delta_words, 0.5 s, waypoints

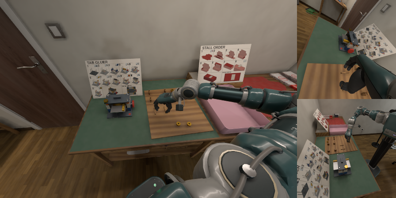R 82 485 360, -1 100 0, -91 -1 42, 42, tips 15 18 124, 24 76 125, 6 75 125, -10 40 66, -21 39 59. Base. Head -30 47. Camera 618, 0 73 68, 100 0 0

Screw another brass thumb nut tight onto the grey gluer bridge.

R right 114 down 47 near 23 ccw 12 open 1t500500500i500500500m500500500l500500500 B500500500
